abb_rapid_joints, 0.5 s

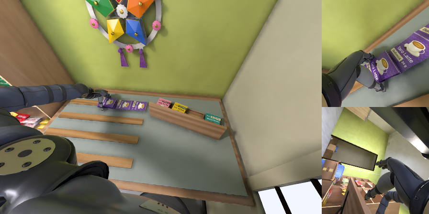R joints -1 14 -87 86 128 -44 155, -10 203 -26, 7 100 -1, -94 7 33, 96, tips 15 -12 123, 21 106 124, 4 106 125, -13 107 122, -28 104 102. L joints 64 91 -96 89 63 -24 40, 452 604 27, 1 0 -100, -94 -34 -1, 96, tips 16 9 124, 21 -104 125, 4 -105 126, -13 -105 122, -27 -102 104. Torso joints 734. Base. Head 26 49. Camera 121 35 603, 59 29 -75, 44 -90 0
T_ROB_R: MoveAbsJ [-1.0,14.3,-87.2,86.4,128.1,-44.4,155.1], vmax, fine, tool0;
T_ROB_R: g_MoveTo 96.0;
T_ROB_R: Set_thumb [15.0,-12.0,123.1];
T_ROB_R: Set_index [21.1,105.7,124.2];
T_ROB_R: Set_middle [4.0,106.2,125.3];
T_ROB_R: Set_ring [-12.5,106.7,121.6];
T_ROB_R: Set_little [-28.2,104.4,102.2];
T_ROB_L: MoveAbsJ [64.1,90.6,-96.0,89.3,63.3,-24.4,39.9], vmax, fine, tool0;
T_ROB_L: g_MoveTo 96.0;
T_ROB_L: Set_thumb [15.6,9.3,123.5];
T_ROB_L: Set_index [21.1,-103.7,124.9];
T_ROB_L: Set_middle [3.9,-105.0,125.6];
T_ROB_L: Set_ring [-13.0,-105.4,121.7];
T_ROB_L: Set_little [-27.5,-101.6,103.7];
Set_torso [734.1];
Set_base [0.0,0.0,0.0];
Set_head [25.8,48.6];

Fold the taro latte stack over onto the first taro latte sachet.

T_ROB_R: Set_thumb [14.9,-11.9,123.1];
T_ROB_R: Set_index [21.1,105.6,124.3];
T_ROB_R: Set_middle [3.9,106.2,125.3];
T_ROB_R: Set_ring [-12.6,106.7,121.6];
T_ROB_R: Set_little [-28.2,104.3,102.2];
T_ROB_L: MoveAbsJ [63.8,90.1,-96.3,88.8,62.3,-24.1,41.3], vmax, fine, tool0;
T_ROB_L: Set_thumb [14.7,11.7,123.4];
T_ROB_L: Set_index [21.0,-104.8,124.7];
T_ROB_L: Set_middle [4.0,-105.3,125.5];
T_ROB_L: Set_ring [-13.0,-105.7,121.6];
T_ROB_L: Set_little [-27.9,-104.1,103.0];
Set_base [0.1,0.0,0.0];
